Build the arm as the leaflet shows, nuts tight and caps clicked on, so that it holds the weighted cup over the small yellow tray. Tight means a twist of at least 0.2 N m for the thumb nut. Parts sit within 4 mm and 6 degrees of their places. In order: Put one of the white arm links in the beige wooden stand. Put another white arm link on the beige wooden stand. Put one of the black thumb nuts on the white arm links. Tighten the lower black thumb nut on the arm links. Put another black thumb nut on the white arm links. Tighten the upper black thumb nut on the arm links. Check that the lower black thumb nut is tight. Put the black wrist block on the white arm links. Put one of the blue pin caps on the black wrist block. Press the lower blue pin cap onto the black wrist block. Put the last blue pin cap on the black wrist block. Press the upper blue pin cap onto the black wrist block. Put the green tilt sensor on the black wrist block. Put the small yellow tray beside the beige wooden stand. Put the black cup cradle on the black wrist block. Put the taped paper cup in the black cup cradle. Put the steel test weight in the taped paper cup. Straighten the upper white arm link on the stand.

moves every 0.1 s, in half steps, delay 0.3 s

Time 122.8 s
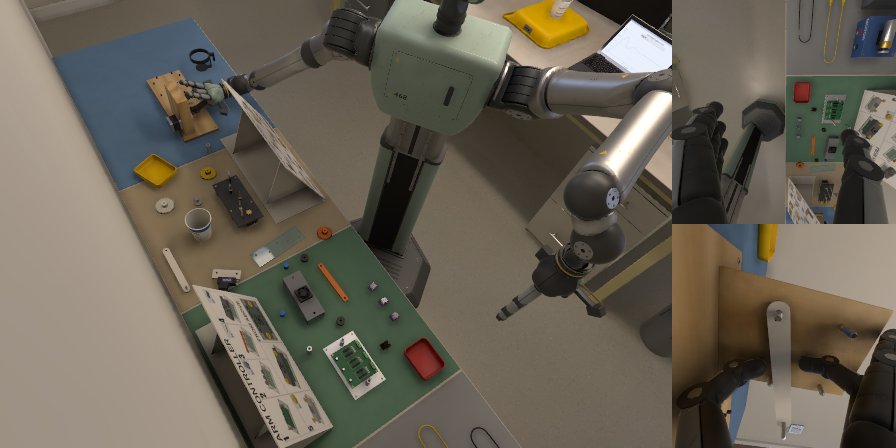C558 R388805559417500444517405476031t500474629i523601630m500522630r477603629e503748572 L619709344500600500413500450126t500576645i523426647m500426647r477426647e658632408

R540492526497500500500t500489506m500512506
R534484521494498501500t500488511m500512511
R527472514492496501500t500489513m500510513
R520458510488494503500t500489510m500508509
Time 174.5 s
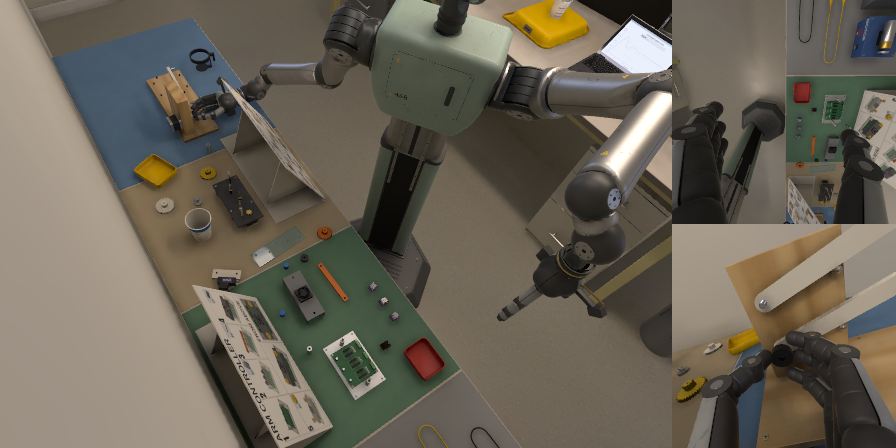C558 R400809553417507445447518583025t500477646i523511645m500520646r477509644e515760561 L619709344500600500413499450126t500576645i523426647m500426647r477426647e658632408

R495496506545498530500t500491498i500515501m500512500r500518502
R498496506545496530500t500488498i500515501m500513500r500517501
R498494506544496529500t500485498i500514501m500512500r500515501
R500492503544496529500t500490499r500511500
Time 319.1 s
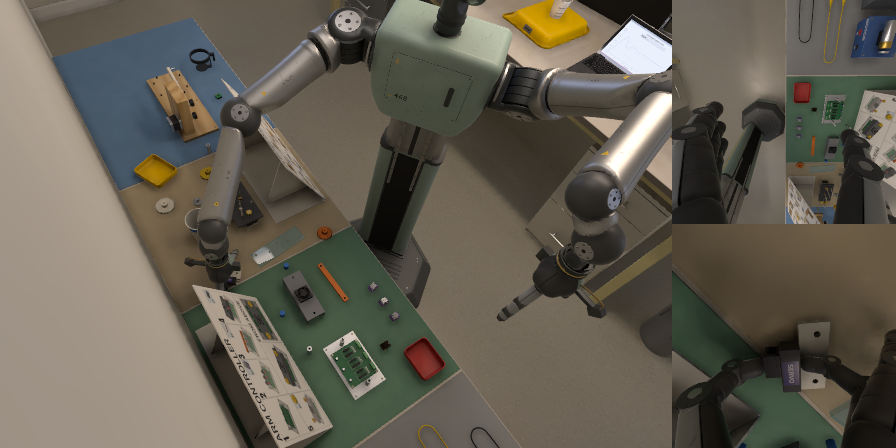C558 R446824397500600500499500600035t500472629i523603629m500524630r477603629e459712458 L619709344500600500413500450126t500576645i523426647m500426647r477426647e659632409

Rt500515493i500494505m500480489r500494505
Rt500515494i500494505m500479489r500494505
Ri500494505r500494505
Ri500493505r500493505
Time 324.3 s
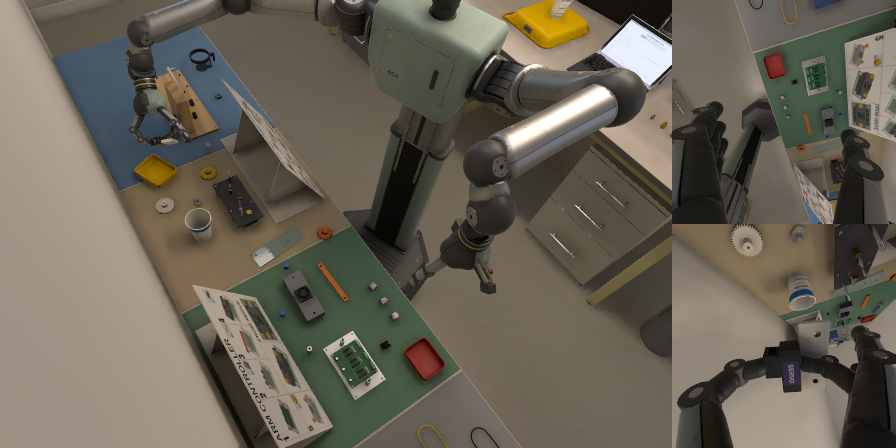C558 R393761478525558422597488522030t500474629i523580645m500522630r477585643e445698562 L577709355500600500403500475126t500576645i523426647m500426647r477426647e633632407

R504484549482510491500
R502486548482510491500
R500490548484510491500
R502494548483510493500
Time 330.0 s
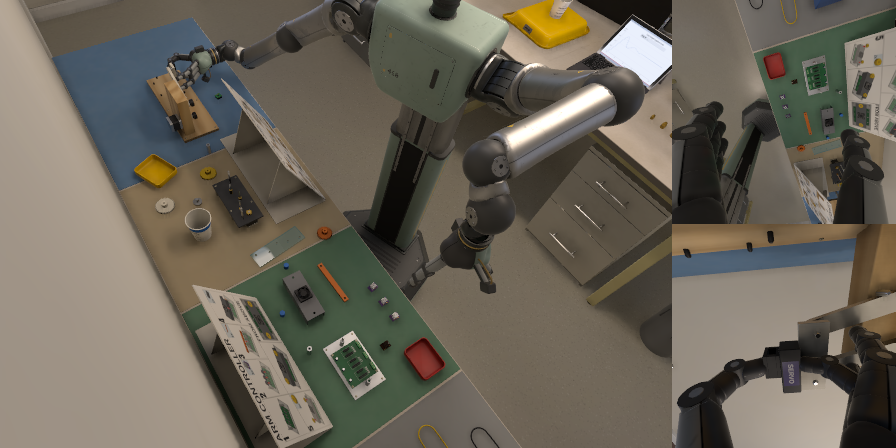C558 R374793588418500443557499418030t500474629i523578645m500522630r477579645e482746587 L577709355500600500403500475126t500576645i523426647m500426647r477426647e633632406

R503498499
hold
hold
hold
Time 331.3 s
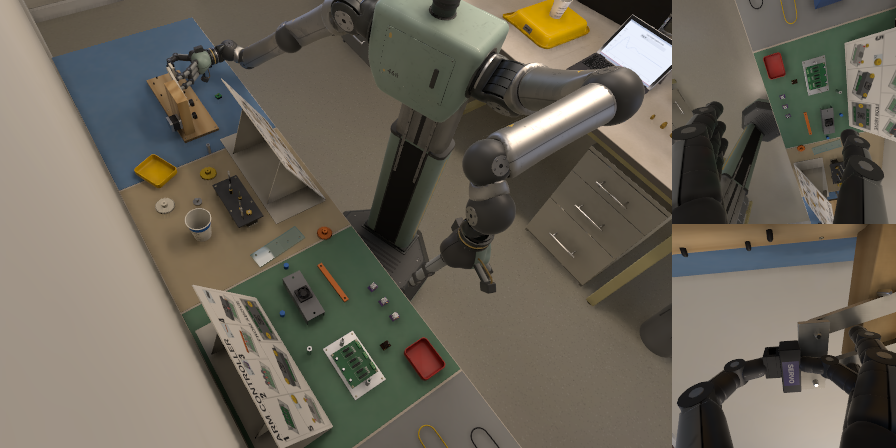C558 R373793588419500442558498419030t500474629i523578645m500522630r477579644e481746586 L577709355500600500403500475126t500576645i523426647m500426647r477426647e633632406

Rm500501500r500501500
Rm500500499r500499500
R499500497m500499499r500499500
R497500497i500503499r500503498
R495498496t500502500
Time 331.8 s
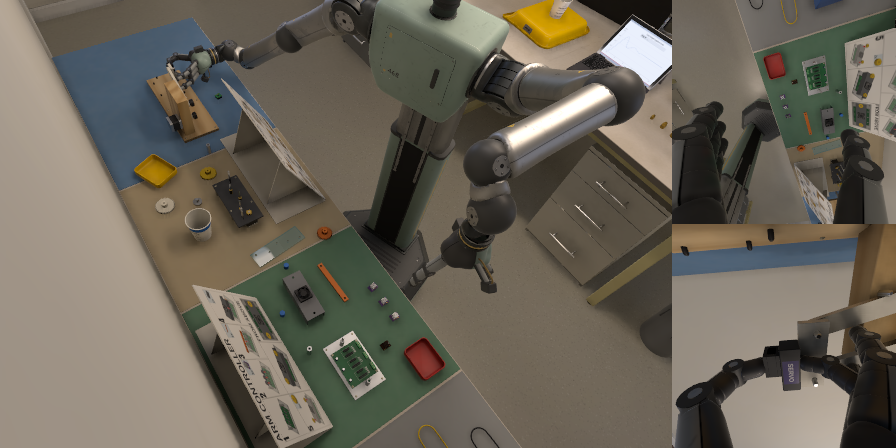C558 R373793588418500442558499418033t500472629i523578645m500523631r477580644e481746586 L578709355500600500403500475126t500576645i523426647m500426647r477426647e633632406

R495498496
hold
Rt500502499
Rr500501500
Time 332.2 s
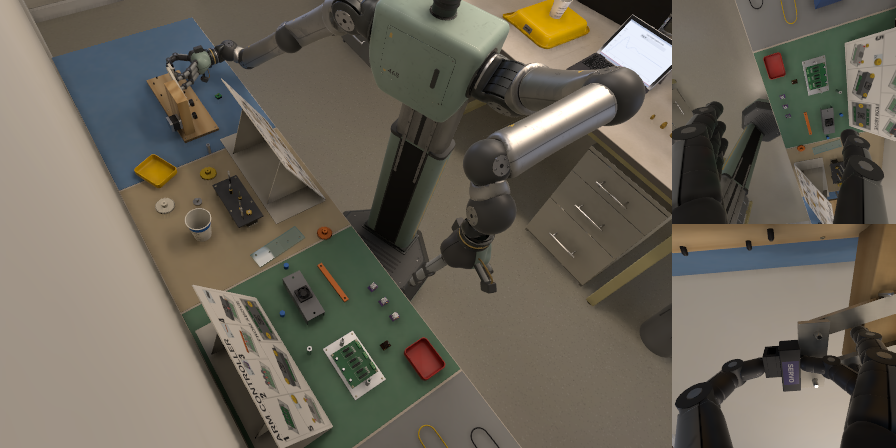C558 R373793588418500442558499418034t500472629i523579644m500523630r477581643e481746586 L577709355500600500403500475126t500576645i523426647m500426647r477426647e632632406

Rt500502499m500498499
Rt500499499m500501499
R500498500t500495500i500504498m500505499r500504499
R503498503t500494501i500513493m500507500r500510495
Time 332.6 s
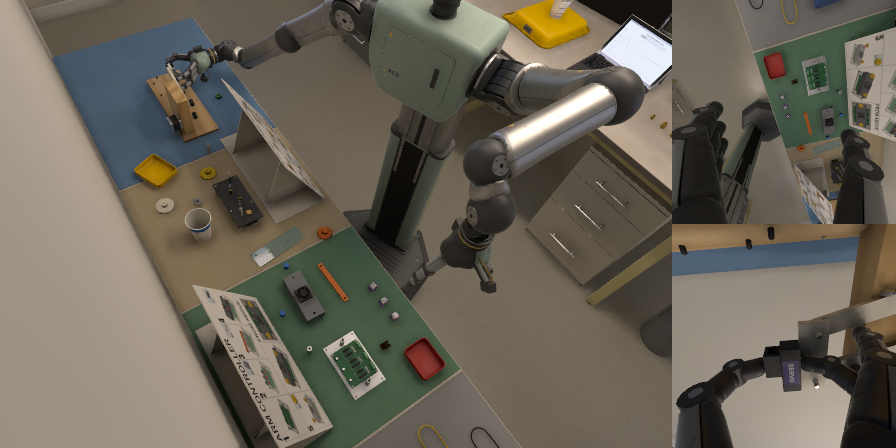C558 R373793587419500442558499419033t500473629i523580644m500524630r477582642e481746586 L577709355500600500403500475126t500576645i523426647m500426647r477426647e632632406

R503500503502502501500t500495500i500516490r500514491
Rt500498500i500514490m500503501r500515488
R503498503500500500500i500511492r500511491
Ri500507494
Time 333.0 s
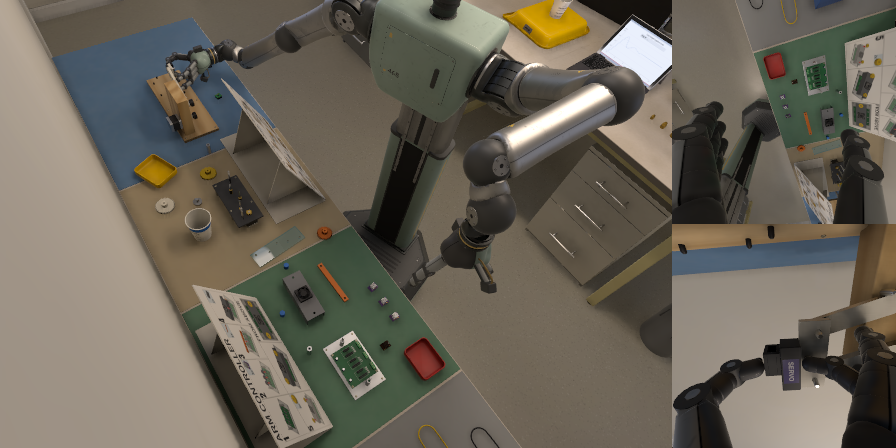C558 R373793588419500442558499419040t500470629i523585642m500527630r477588641e481746586 L577709355500600500403500475126t500576645i523426647m500426647r477426647e632632406

Ri500505496
Rt500501500
R503498499
R511498505
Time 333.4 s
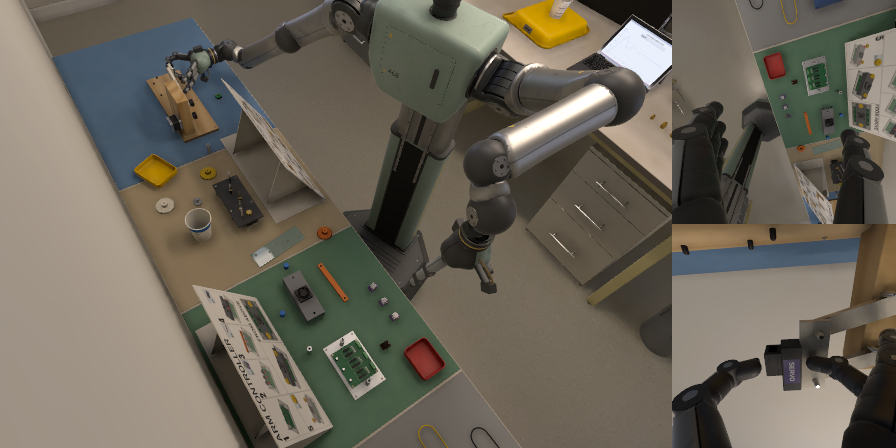C558 R373793588418500442558500418045t500468629i523600631m500530631r477602630e481746586 L577709355500600500403500475126t500576645i523426647m500426647r477426647e633632407

R524498516
R536498523
R540494523
R533494516499498502500
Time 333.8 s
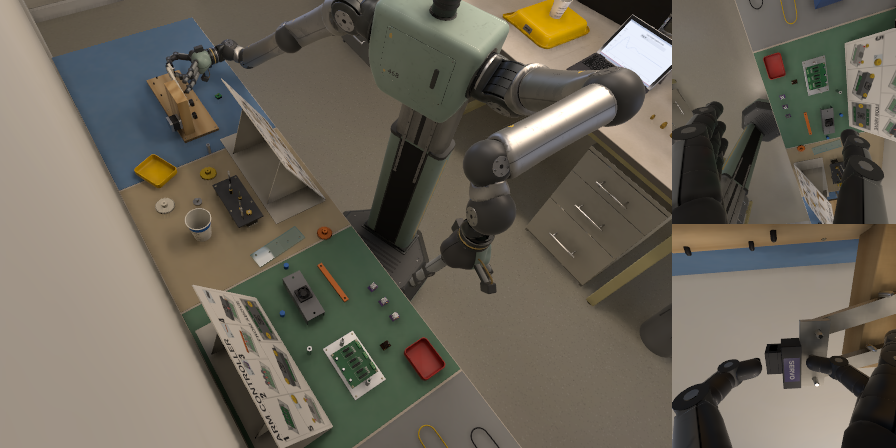C558 R373793588418500442558500418044t500468629i523603629m500530631r477603629e481746586 L577709355500600500403500475126t500576645i523426647m500426647r477426647e633632407

R519496506
R506496500
hold
hold
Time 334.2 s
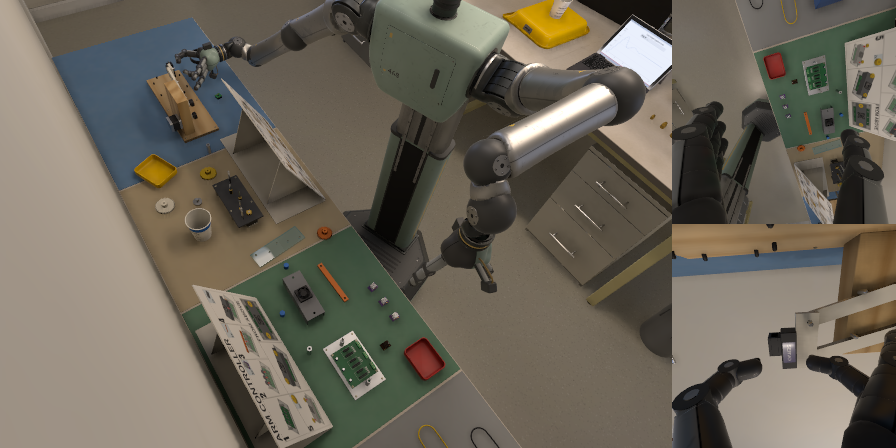C558 R381793593419500442558500419044t500468629i523603629m500530631r477603629e485746590 L578709355500600500403500475126t500576645i523426647m500426647r477426647e633632407

hold
hold
R505498498
hold
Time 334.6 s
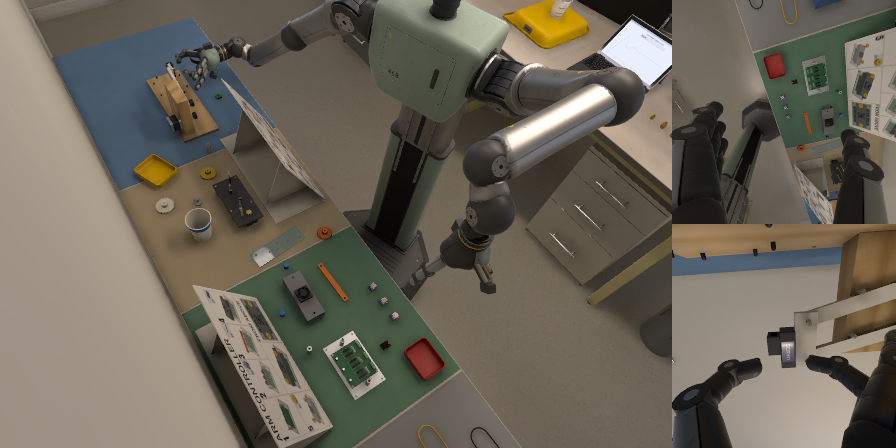C558 R381793593419500442558500419044t500468629i523603629m500530631r477603629e485747590 L577709355500600500403500475126t500576645i523426647m500426647r477426647e632632406

hold
hold
Rt500498502m500501502
Rt500491510m500511510
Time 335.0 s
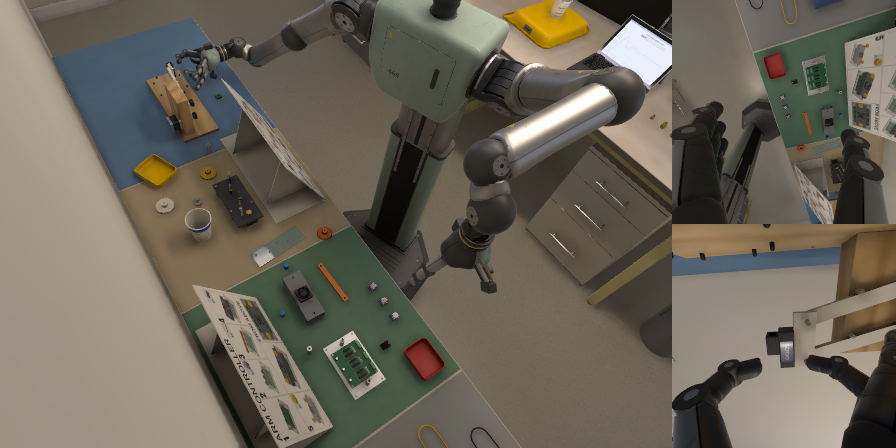C558 R381793592419500442558500419044t500468629i523603629m500530631r477603629e486747590 L577709355500600500403500475126t500576645i523426647m500426647r477426647e633632407

Rt500473517m500527516
Rt500466515m500533514
Rt500468508m500528507
Rm500517501
Rt500488498m500510499
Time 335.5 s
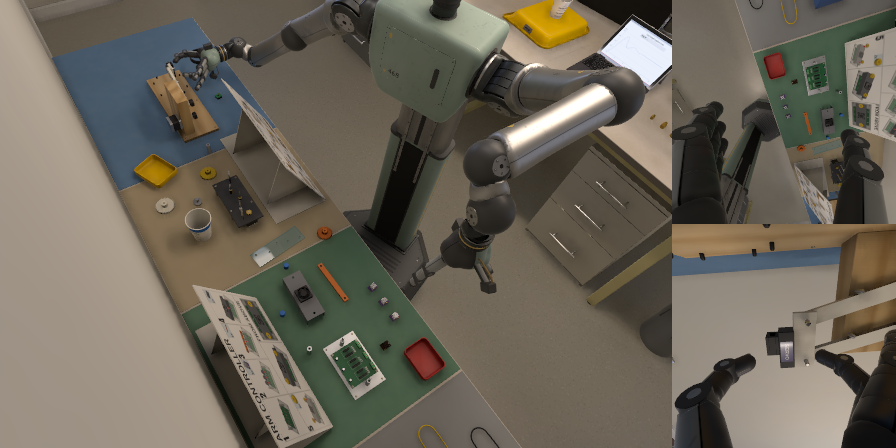C558 R381793592419500442558500419077t500454642i523603629m500548644r477603629e486747590 L577709355500600500403500475126t500576645i523426647m500426647r477426647e633632406

hold
Rt500497499
R513492499498496499500t500505500m500496500
R531484498494490500500t500509500m500492500
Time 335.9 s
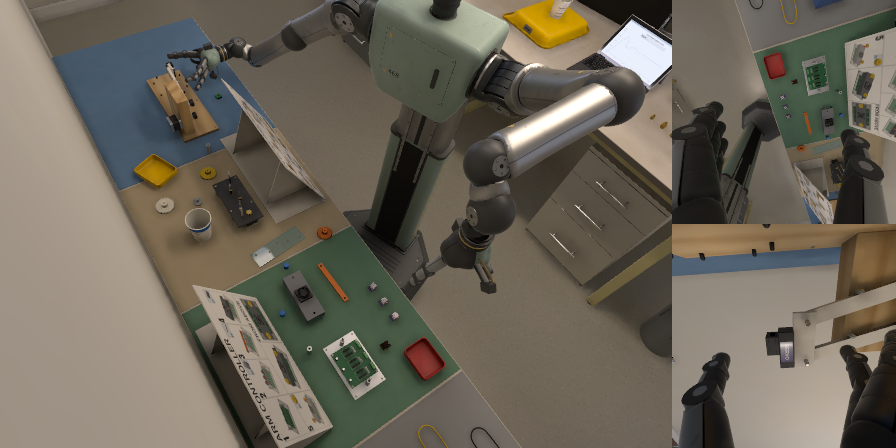C558 R381793592419500442558500419126t500427645i523603629m500573647r477603629e486747590 L577709355500600500403500475126t500576645i523426647m500426647r477426647e633632407

R549472492489482500500t500512500m500489500
R562460480485474500500t500510500m500489500
R563444463482464497500t500508500m500489500
R553428444478456491500t500506500m500489500e517464548
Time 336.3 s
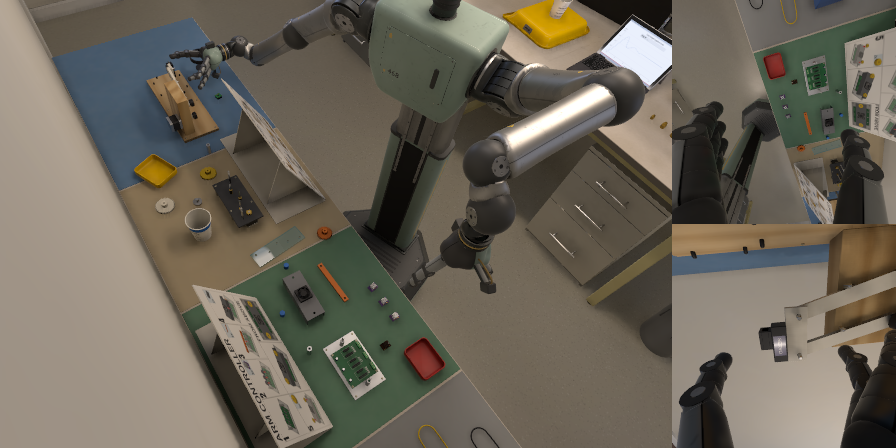C558 R385791592422498438562497422118t500432645i523603629m500568647r477603629e487746591 L577709355500600500403500475126t500576645i523426647m500426647r477426647e633632407

R533418425477452486500t500505500m500489500e501452546
R509420411482452482500t500506500m500489500
R488430404488456478500t500507499m500489500
R475438399491460475500t500508499m500489500
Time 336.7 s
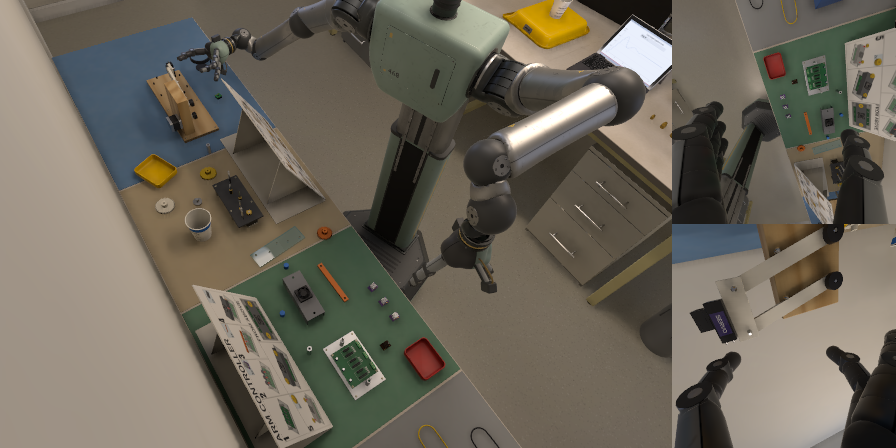C558 R397778582441491420580483443096t500441646i523603629m500554647r477603629e491741600 L578709355500600500403500475126t500576645i523426647m500426647r477426647e633632406

R471450397496466472500t500508500m500488500
R471456393499468471500t500508500m500488500
R476464391501468470500t500509500m500488500
R481472388503470471500t500509500m500488500
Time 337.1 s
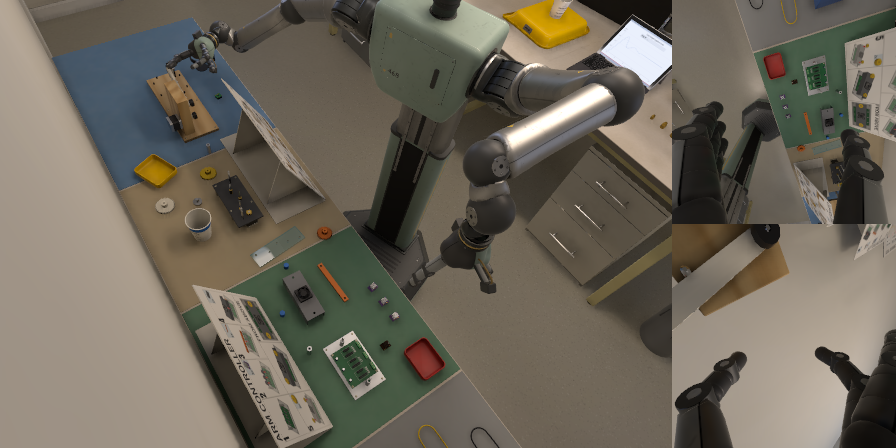C558 R395766564464491407589467469078t500447645i523603629m500543647r477603629e484731604 L577709355500600500403500475126t500576645i523426647m500426647r477426647e632632406

R486478382504472474500t500509500m500489500
R494486383506474474500t500509500m500494500
R504492385508474475500t500510500m500496500
R514496387509476478500t500511500
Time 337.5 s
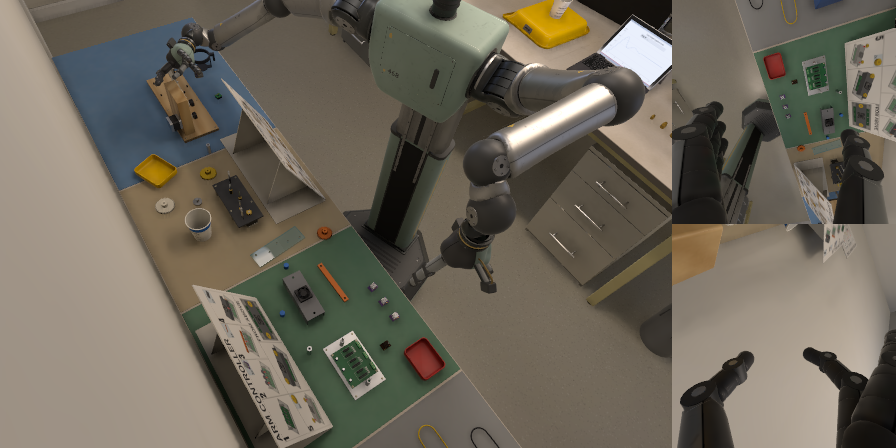C558 R389758536489497401583445492053t500457645i523603629m500528647r477603629e472723599 L577709355500600500403500475126t500576645i523426647m500426647r477426647e633632407

R523502386511476483500t500512500
R532506390512478486500t500503499i500499501m500494498
R542510392514480488500t500509497i500496504m500484494r500496504
R551516393515480491500t500503500i500500499m500501500r500500499
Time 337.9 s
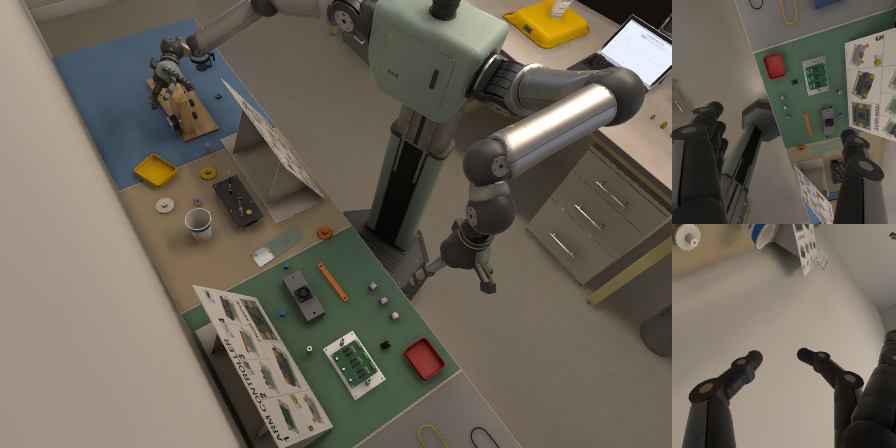C558 R389757513506501400574432504039t500466645i523603629m500523647r477603629e463717591 L577709355500600500403500475126t500576645i523426647m500426647r477426647e633632407

R558518396515480495500t500503500i500500499m500501501r500500499
R563522400516482498500t500502501i500502498m500509503r500502498
R567524406517482501500
R572524409518482503500
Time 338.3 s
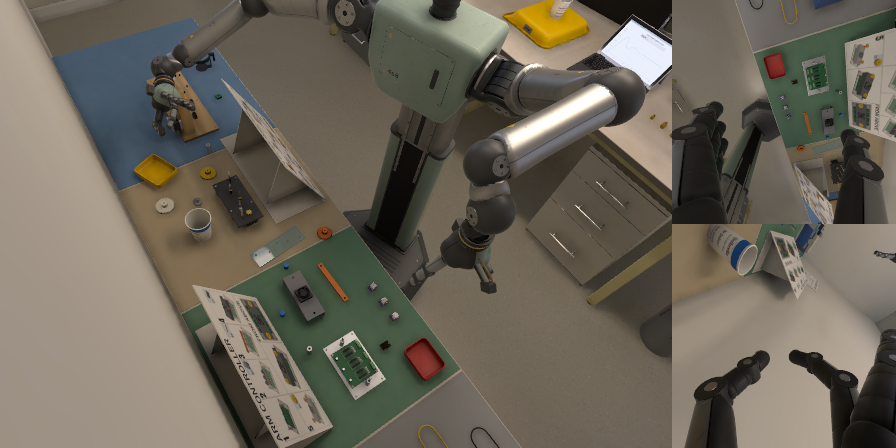C558 R399761486525510404565425509023t500475644i523600631m500515645r477601631e456713582 L577709355500600500403500475126t500576645i523426647m500426647r477426647e633632407

R578526411519484506500
R582530413521484507500
R582530417521484511500
R587532419523482514500
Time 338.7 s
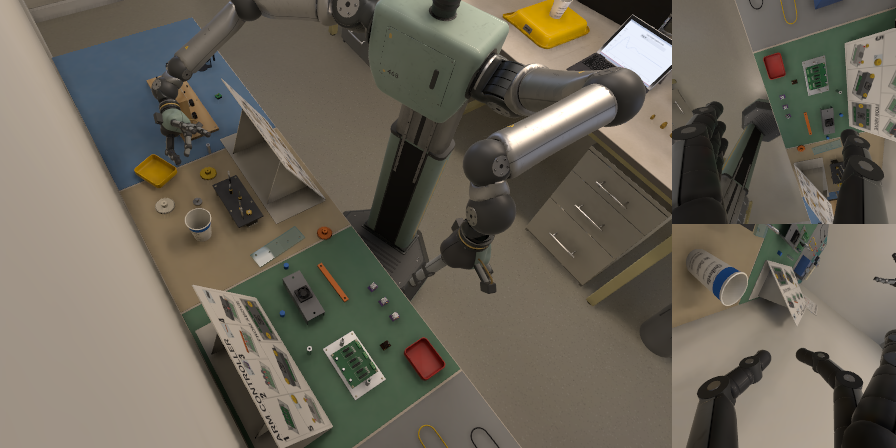C558 R412766468536519409564424509027t500476645i523603629m500521646r477603629e451710574 L577709355500600500403500475126t500576645i523426647m500426647r477426647e633632407

R590534425524482516500
R588534428525482519500e486490434
R593536428528482522500
R594536431531482526500
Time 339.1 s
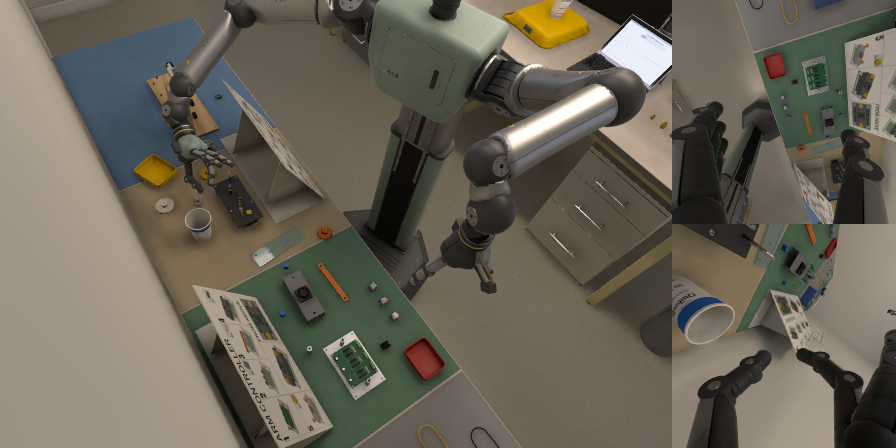C558 R432775448546538420570429506028t500476645i523603629m500522647r477603629e447710563 L577709355500600500403500475126t500576645i523426647m500426647r477426647e633632407

R598538435533482529500
R600536435535482532500
R602536436539480536500
R603536439543478542500
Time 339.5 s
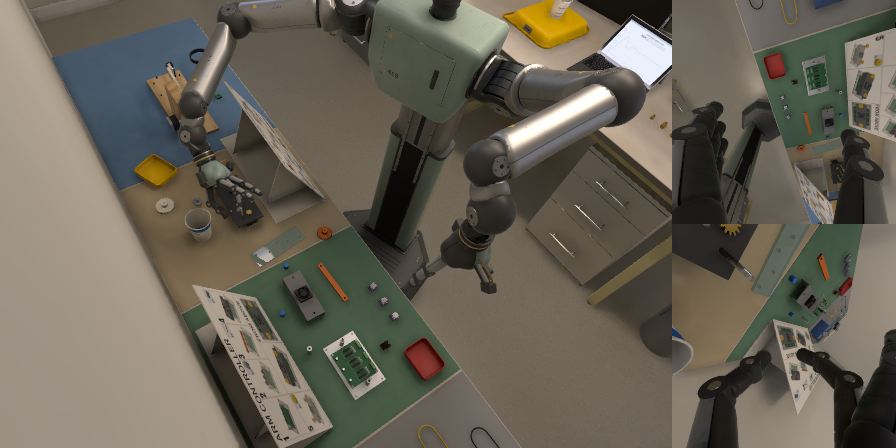C558 R452784433547561436581441503028t500477645i523603629m500522647r477603629e445708548 L577709355500600500403500475126t500576645i523426647m500426647r477426647e633632407

R599530444544478546500e546468322
R592520451543480548500
R580518457543482548500
R567542469538484539500e617486338
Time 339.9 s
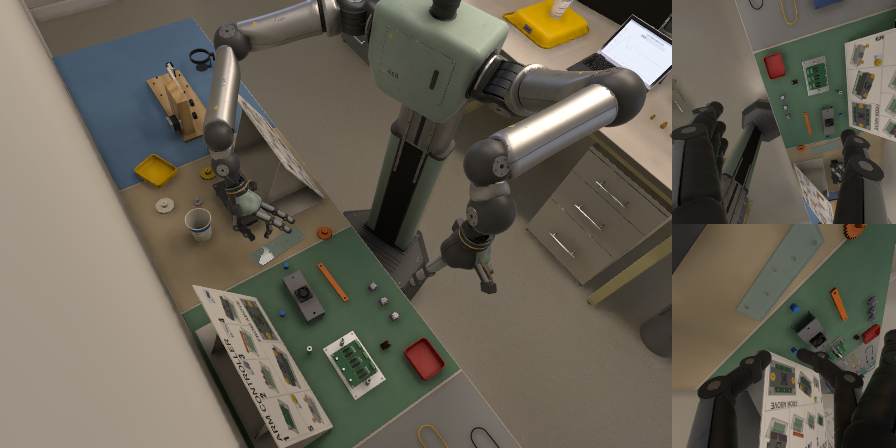C558 R473793420534587465594465503028t500477645i523603629m500522647r477603629e447706521 L577709355500600500403500475126t500576645i523426647m500426647r477426647e633632407

R555568477530488532500e625512365
R531572489516494519500
R511560500
R498536506500500500500
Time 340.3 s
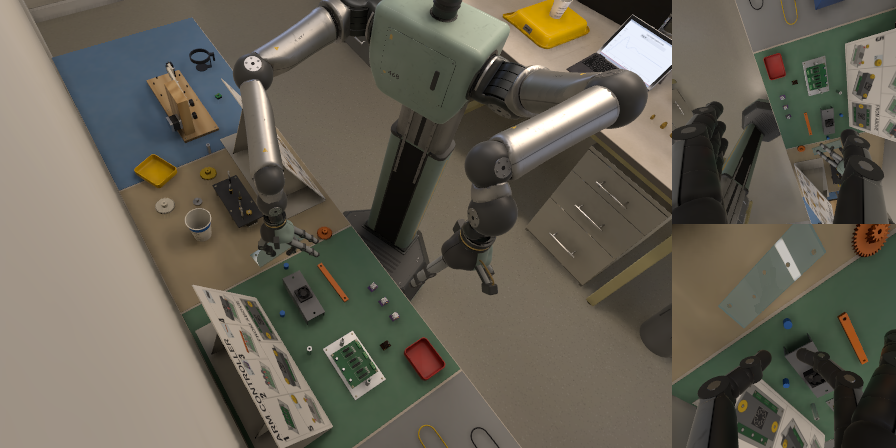C558 R488802412506600496599495510028t500477645i523603629m500522647r477603629e465700485 L578709355500600500403499475126t500576645i523426647m500426647r477426647e633632407

R499512508500500500500
hold
hold
R504504506
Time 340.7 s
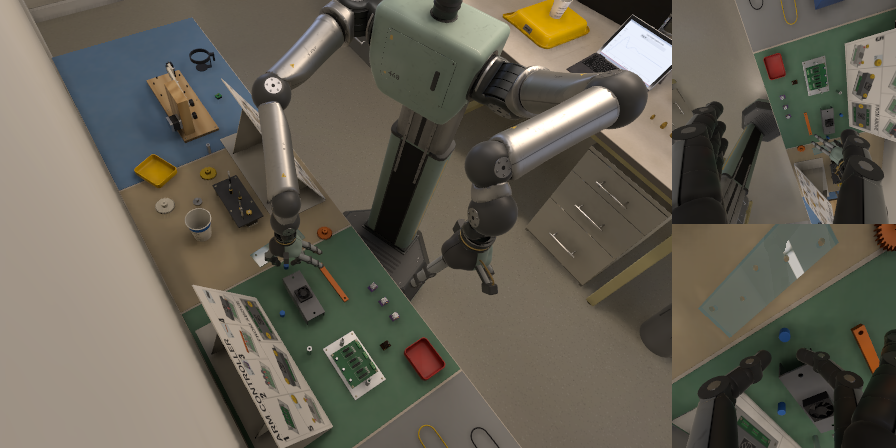C558 R490812411500600501599500512028t500477645i523603629m500522647r477603629e477706475 L578709355500600500403500475126t500576645i523426647m500426647r477426647e633632407

R505510513498498499500
R505520515
R501526513
R501526509
